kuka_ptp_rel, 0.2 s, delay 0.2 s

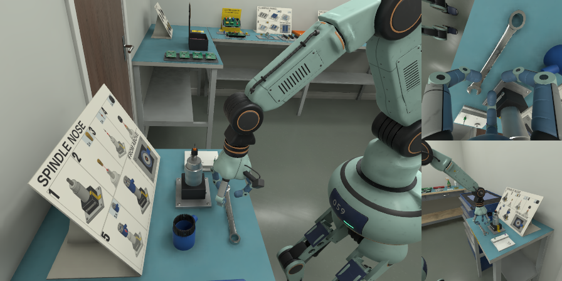R joints 8 23 103 2 43 7, 475 -65 49, 4 0 -100, 96 -27 4, 39, tips 0 -27 133, 23 13 133, -24 14 133. Torso joints 254. Camera 735 379 553, -34 -77 -54, -93 37 7

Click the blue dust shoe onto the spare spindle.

PTP_REL {A1 -0.93, A2 -2.39, A3 -3.29, A4 -0.45, A5 5.66, A6 1.35}
GRIP(64.9)
SET_thumb({thumb_x 0.0, thumb_y -13.1, thumb_z 10.7})
SET_index({index_x 15.0, index_y 8.4, index_z 13.1})
SET_middle({middle_x -14.9, middle_y 8.0, middle_z 14.1})
